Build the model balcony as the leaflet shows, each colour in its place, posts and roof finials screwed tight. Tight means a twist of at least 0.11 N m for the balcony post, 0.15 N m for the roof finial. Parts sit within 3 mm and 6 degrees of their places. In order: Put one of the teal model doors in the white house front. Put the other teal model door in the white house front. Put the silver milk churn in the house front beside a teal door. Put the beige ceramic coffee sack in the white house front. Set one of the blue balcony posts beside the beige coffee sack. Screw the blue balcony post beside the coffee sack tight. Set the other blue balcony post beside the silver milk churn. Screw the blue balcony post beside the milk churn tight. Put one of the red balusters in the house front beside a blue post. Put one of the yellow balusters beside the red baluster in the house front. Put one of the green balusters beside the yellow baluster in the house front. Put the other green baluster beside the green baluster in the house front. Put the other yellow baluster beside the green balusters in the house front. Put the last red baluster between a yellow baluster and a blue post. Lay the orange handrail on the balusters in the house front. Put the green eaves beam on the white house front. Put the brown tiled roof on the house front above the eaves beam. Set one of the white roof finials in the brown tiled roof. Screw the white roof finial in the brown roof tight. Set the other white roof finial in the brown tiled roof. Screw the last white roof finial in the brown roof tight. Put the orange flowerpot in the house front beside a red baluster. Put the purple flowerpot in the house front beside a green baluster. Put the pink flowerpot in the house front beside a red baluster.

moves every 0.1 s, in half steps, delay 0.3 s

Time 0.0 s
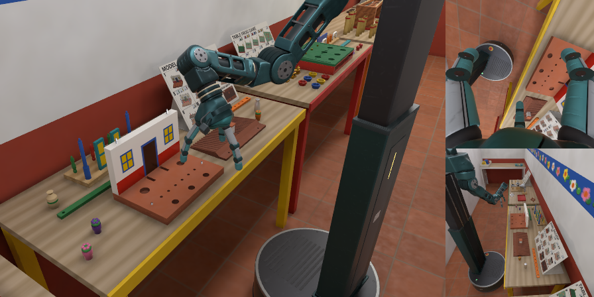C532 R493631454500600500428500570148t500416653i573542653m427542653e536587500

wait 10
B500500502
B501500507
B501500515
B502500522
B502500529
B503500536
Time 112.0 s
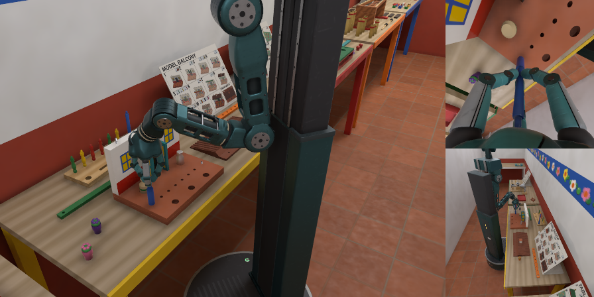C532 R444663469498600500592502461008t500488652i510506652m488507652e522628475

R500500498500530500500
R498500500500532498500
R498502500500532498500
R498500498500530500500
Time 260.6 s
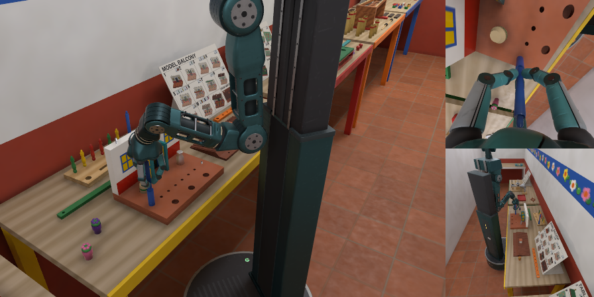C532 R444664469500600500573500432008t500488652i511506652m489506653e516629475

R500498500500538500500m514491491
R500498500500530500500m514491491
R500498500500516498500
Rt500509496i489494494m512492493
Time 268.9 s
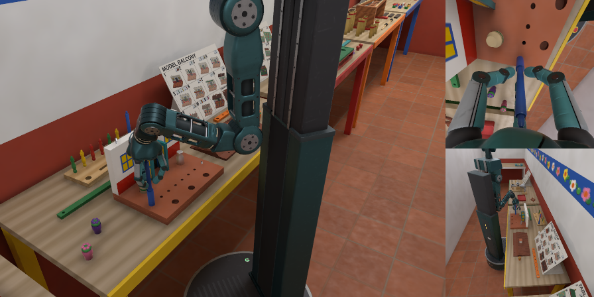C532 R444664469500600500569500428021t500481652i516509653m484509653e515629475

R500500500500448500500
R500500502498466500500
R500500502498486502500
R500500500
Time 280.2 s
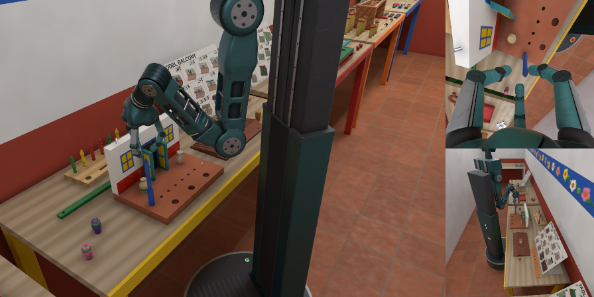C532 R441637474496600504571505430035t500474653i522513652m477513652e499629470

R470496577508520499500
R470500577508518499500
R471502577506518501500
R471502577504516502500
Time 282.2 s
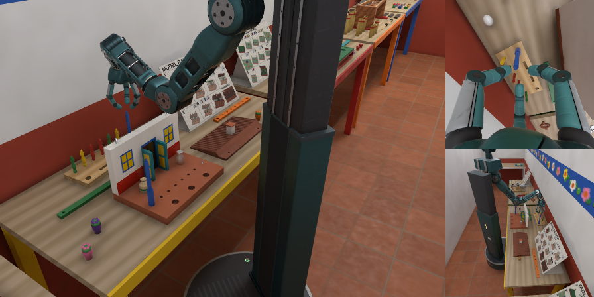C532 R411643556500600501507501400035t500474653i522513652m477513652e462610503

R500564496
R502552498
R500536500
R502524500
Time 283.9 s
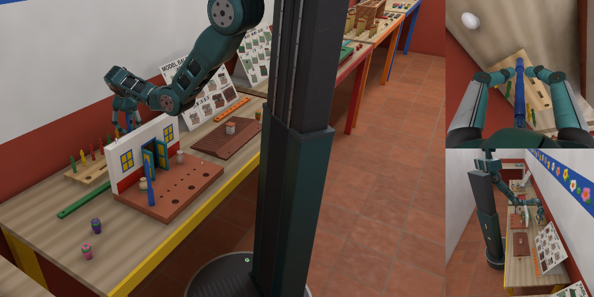C532 R410669557500600500503500400020t500483653i516509652m483510652e465612501

Rt500505500i496498500m504498500
Rt500501500i499500500m501500500
Rt500505497i493496496m507496496
Rt500510494i487493492m513492492
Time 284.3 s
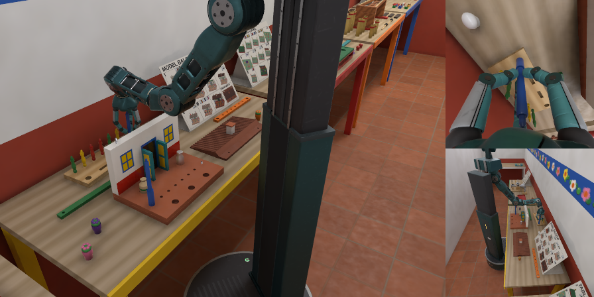C532 R410669557500600500503500400011t500489653i512507653m487508653e465612501

Rt500514492i483491489m517490489
Rt500512493
Rt500510495i487493493m514492492
Rt500508496i490494494m511494494
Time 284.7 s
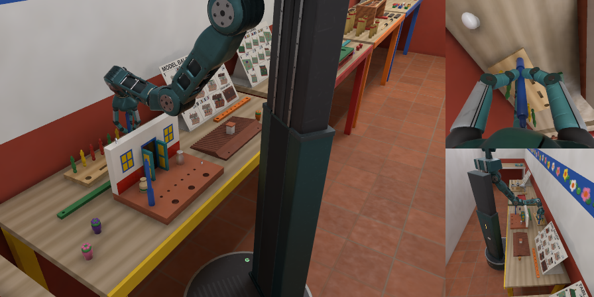C532 R410669557500600500503500400007t500491652i511506652m488507652e465612501

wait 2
R500496500t500508496
R500486500e500486500
R500470500e500468500
R500458500e500458500
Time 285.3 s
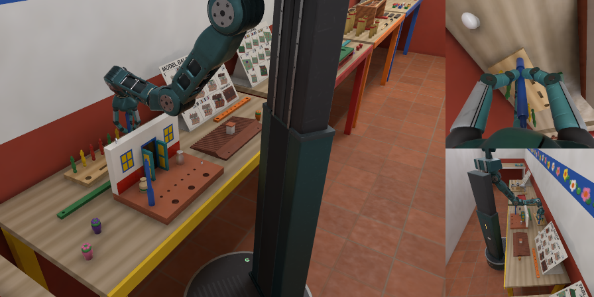C532 R410669557500600500503500400007t500491652i511506652m488507652e465612501

R500448500e500458500
R500448500e500460500
R500456500e500460500
R500462500e500460500
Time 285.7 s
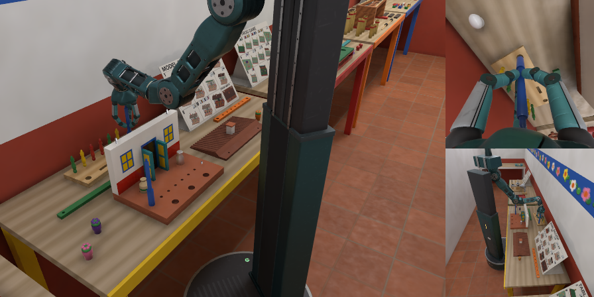C532 R410662557500600500503500400007t500491652i511506652m488507652e465607501

R500464500e500460500
R500462500e500460500
R500460500e500460500
R500460500e500460500
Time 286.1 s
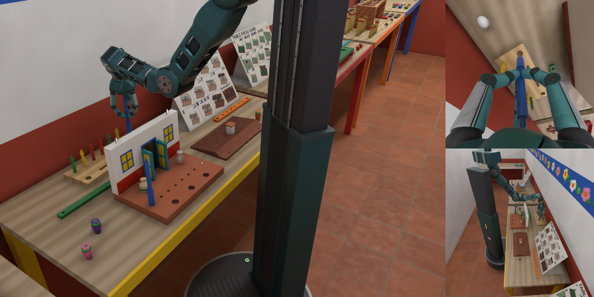C532 R410653557500600500503500400007t500491652i511506652m488507652e465598502

R500462500e500460500
R500472498e500460500
R500486498
hold
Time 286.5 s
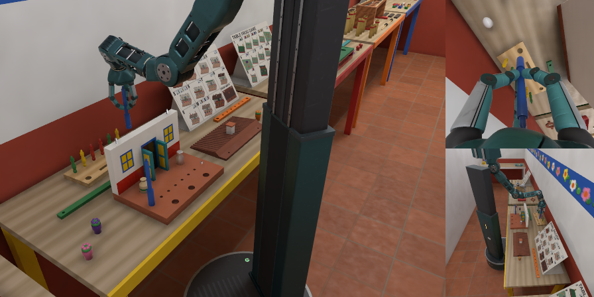C532 R410643557500600500503500400007t500491652i511506652m488507652e464589502

hold
hold
hold
R508496503i489495494m512494493
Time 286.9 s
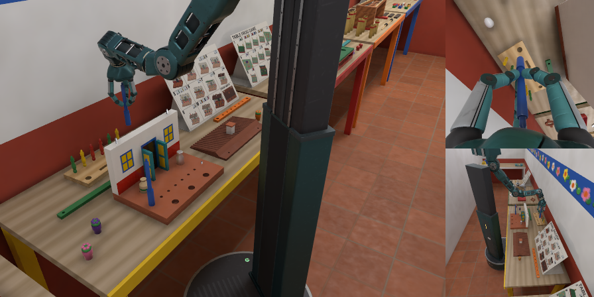C532 R410641557500600500503500400007t500491652i511506652m488507652e465584501

R517494506i489495494
R525492510498498500500i489495494
R533488511i489495494
R546484514i489495494
R556484513498498500500i489495494
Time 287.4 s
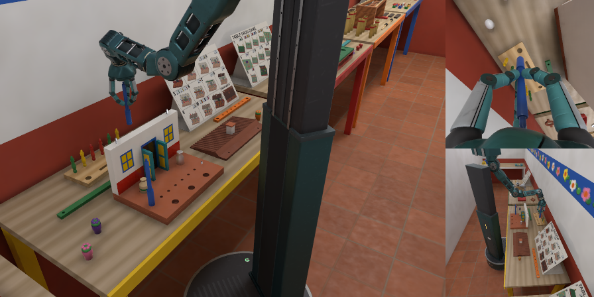C532 R412640558500600500503500400007t500491652i511506652m488507652e466585501

R562480514i489495494
R566480514i489495494
R567482509i489495494
R569482507500498498500i489495494
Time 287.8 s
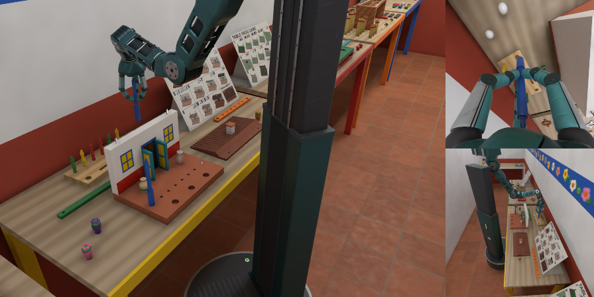C532 R421637561500600499504499400007t500491652i511506652m488507652e472588501

R568484501i489496494
R568488497500502500500i489496494
R569492491502504500500i489496494m512494493
R571494487502504500500i489496494m512494493
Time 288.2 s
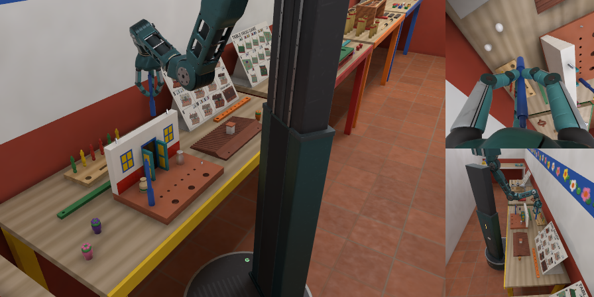C532 R436633563500600498505498400007t500491652i511506652m488507652e480592500

R568502481500506498500i488495494m513494493
R566510477500508498500i488495494m513494493
R562522472500510500500i489496494m512494493
R557532466500508500500i488496494m512494494
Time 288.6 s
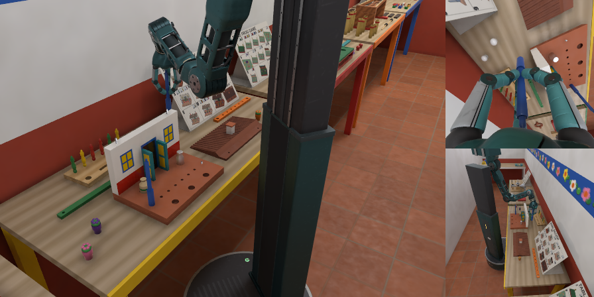C532 R451631561499600500503500400007t500491652i511506652m488507652e489596494

R548536461500504498500i488496494m512494494
R540536456i488496494m512494493
R537532448500496498500i488496494m513494493
R532526443498490498500i488496494m513494493
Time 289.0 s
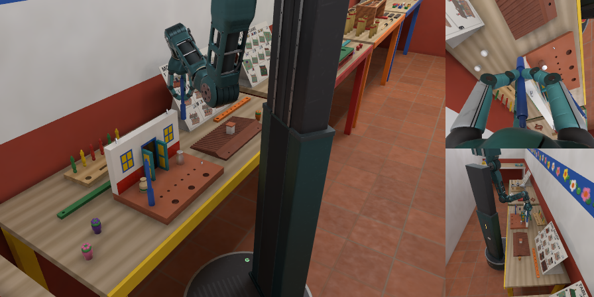C532 R465635555499600500497499400007t500491652i511506652m488507652e498600485

R530522441498484500500i488496494m512494493
R528522441498480500500i488496494m512494493
R528526439500478500500i488496494m512494493
R526532441500478500500i488496494m512494493
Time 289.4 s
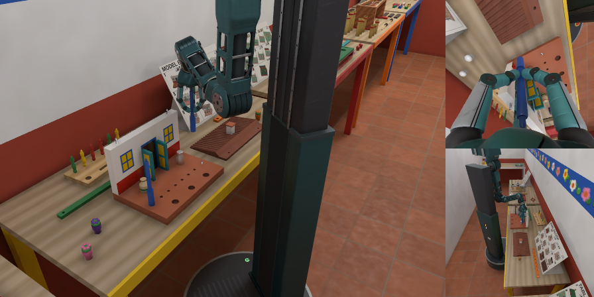C532 R472641546500600499499499400007t500491652i511506652m488507652e506601473

R519542452500482500500i488496494m512494493
R511548467500486502500i488496494m512494494
R506546481i488496494m512494494
R503540492498496500500i488496494m512494494
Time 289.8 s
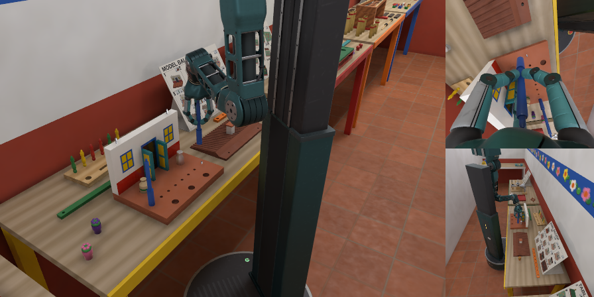C532 R479648531501600499516499401007t500491652i511506652m488507652e514600458

R500530500i488496494m513494493
R498520502i488496494m513494493
R500510500t500507496i488497494m513494493
Ri488497494m513494493
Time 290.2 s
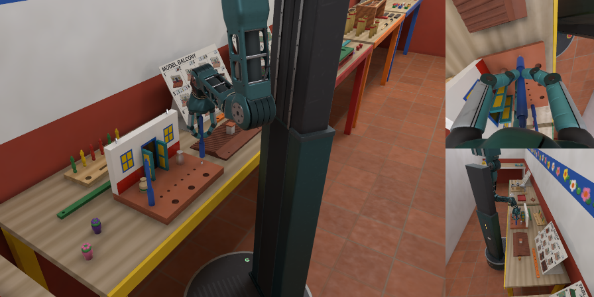C532 R481658526500600498523498403007t500491652i511506652m488507652e517598452

Ri488497494m513494493
Ri488497494m513494493
Ri488497494m513494493
R498500500i488497494m513494493
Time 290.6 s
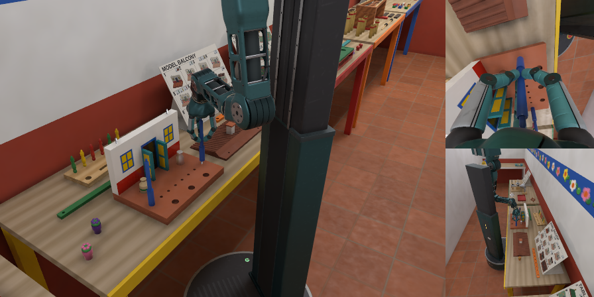C532 R481661526500600498523498403007t500491652i511506652m488507652e517598453

R498502500i488497494m513494493
R498504500i488497494m513494493
R498504500i488497494m513494493
R498502500502500500500i488497494m513494493
R498502500i488497494m513494493
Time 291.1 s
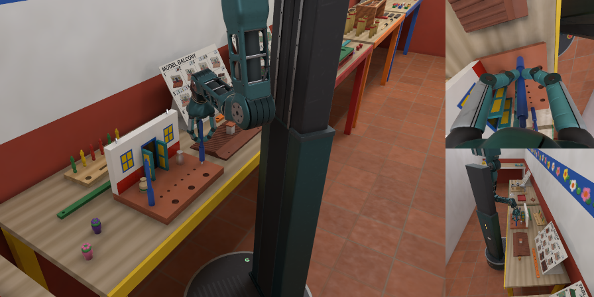C532 R481661526500600498523498403007t500491652i511506652m488507652e517598453

R498504500i488497494m513494493
Ri488497494m513494493
R500502500i488497494m513494493
R502502500i488497494m513494493
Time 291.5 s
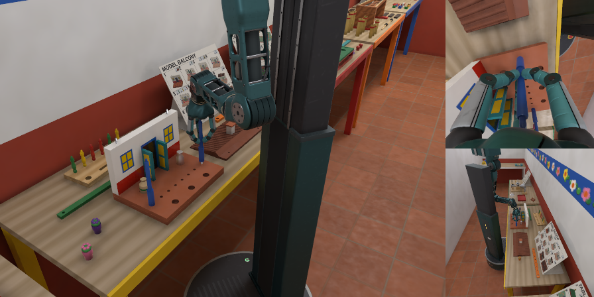C532 R480662526501600499523499403007t500491652i511506652m488507652e517598453

R502504500i488497495m513494493
R500504498i488497495m513494493
R500500500t500508496i486496493m515493492
Rt500509496i485496493m515493492
R500500500i485496493m515493492
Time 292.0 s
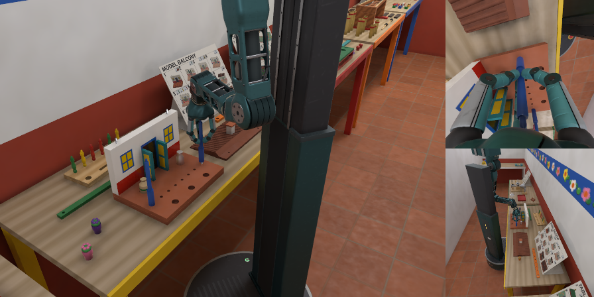C532 R480662527500600499523499403007t500491652i511506652m488507652e517598453

Ri486496493m515493492
Ri486496492m516493491
Ri486496492m516493491
Rt500507496i488497494m513494493
Ri488497495m514494493
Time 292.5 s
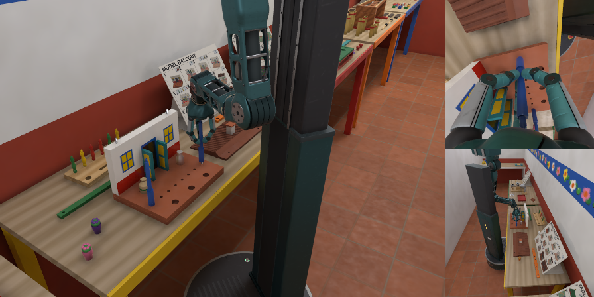C532 R480662526500600499523499403007t500491652i511506652m488507652e517598453

R500498500i488497495m514494493
R500498498i488497494m514494493
Ri488497494m514494493
R500500498i488497494m514494493
Ri488497494m514494493
Ri488497494m514494493
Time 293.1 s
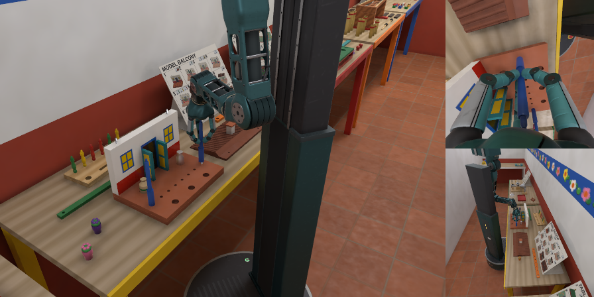C532 R480662526500600499523499403007t500491652i511506652m488507652e517598453

Ri488497494m514494493
Ri488497494m514494493
Ri488497494m514494492
Rt499507497i488497494m514494492
R500502500i488497494m514494492
Ri488497494m514494493
R502504500i488497494m514494493
